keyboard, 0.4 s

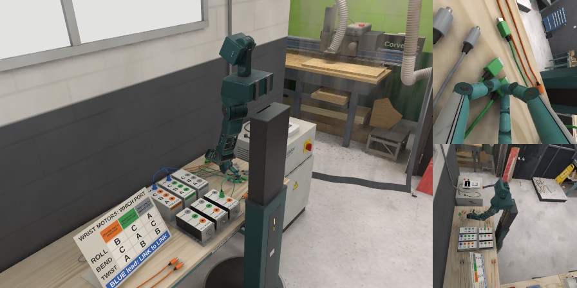R 117 1227 1769, 71 57 -40, -17 -41 -90, 10, tips 0 -19 151, 0 0 149, -17 10 151. Base. Camera 1252, -1 48 88, 100 2 0

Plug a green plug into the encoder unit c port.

> r14 s1 x10 thumb 0 2 -1 index -1 -1 0 middle 2 -2 -2
